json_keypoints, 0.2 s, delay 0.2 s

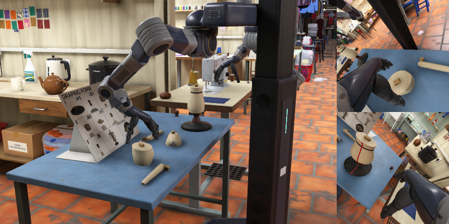R 330 -330 221, 0 0 -100, 86 50 0, 96, tips 15 -12 123, 21 106 124, 4 106 125, -13 106 122, -28 105 102. L 206 403 96, -1 0 -100, 35 94 0, 96, tips 15 12 123, 21 -106 124, 4 -106 125, -13 -107 122, -28 -103 103. Base. Camera -770 1260 520, 68 -70 -24, -72 -69 -1
{"right": {"points": [330.5, -330.8, 340.8, 280.2, -359.4, 220.8, 380.5, -301.2, 220.9], "thumb": [15.0, -12.0, 123.0], "index": [21.2, 105.9, 124.1], "middle": [3.8, 106.3, 125.3], "ring": [-12.8, 106.4, 121.6], "little": [-28.1, 104.8, 102.0]}, "left": {"points": [206.8, 403.0, 216.4, 226.3, 457.1, 96.2, 185.2, 348.6, 96.7], "thumb": [14.8, 11.8, 122.7], "index": [21.5, -105.9, 123.8], "middle": [3.9, -106.3, 125.0], "ring": [-13.0, -106.6, 122.0], "little": [-27.6, -103.4, 102.7]}, "base": [0.0, 0.0, 0.000]}

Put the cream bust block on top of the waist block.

{"right": {"points": [330.1, -330.7, 341.0, 279.8, -359.2, 220.9, 380.1, -301.0, 221.1], "thumb": [15.0, -11.7, 123.6], "index": [21.0, 105.7, 124.8], "middle": [3.8, 106.4, 125.3], "ring": [-12.8, 106.5, 121.5], "little": [-28.1, 105.0, 102.1]}, "left": {"points": [206.4, 401.7, 212.5, 226.5, 456.0, 92.5, 185.2, 347.6, 92.6], "thumb": [14.8, 11.9, 122.6], "index": [21.4, -105.3, 123.7], "middle": [3.9, -106.7, 124.7], "little": [-28.1, -104.0, 102.3]}, "base": [0.1, 0.1, 0.000]}
